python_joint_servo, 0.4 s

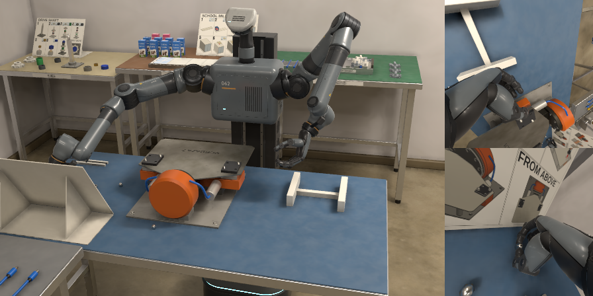R joints 43 73 -61 62 57 -45 60, 627 -639 -1, -2 -1 -100, 71 -70 -1, 1, tips 17 33 107, 25 57 108, 6 44 68, -13 40 60. L joints 5 147 -20 140 -145 -20 55, 416 210 172, 49 -86 -14, -15 -24 96, 34, tips 17 -22 124, 26 -72 125, 6 -72 124, -15 -72 121. Torso joints 587. Base. Camera 2114 516 990, -87 -27 -41, -28 96 -3
right.servo_j([0.757, 1.277, -1.069, 1.085, 1.003, -0.791, 1.042])
right.gripper.move(0.001)
right.move_thumb(0.017, 0.033, 0.107)
right.move_index(0.025, 0.057, 0.108)
right.move_middle(0.006, 0.044, 0.068)
right.move_ring(-0.013, 0.040, 0.060)
left.servo_j([0.080, 2.564, -0.354, 2.436, -2.526, -0.351, 0.955])
left.gripper.move(0.034)
left.move_thumb(0.017, -0.022, 0.124)
left.move_index(0.026, -0.072, 0.125)
left.move_middle(0.006, -0.072, 0.124)
left.move_ring(-0.015, -0.072, 0.121)
torso.move(0.587)
base.move(0.000, 0.000, 0.000)

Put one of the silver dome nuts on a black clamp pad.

right.servo_j([0.704, 1.369, -1.047, 1.246, 0.918, -0.751, 1.125])
right.gripper.move(0.000)
right.move_thumb(0.018, 0.038, 0.105)
right.move_index(0.025, 0.051, 0.105)
right.move_middle(0.006, 0.044, 0.065)
right.move_ring(-0.013, 0.041, 0.057)
left.servo_j([0.083, 2.565, -0.357, 2.438, -2.526, -0.352, 0.954])
left.move_thumb(0.017, -0.023, 0.123)
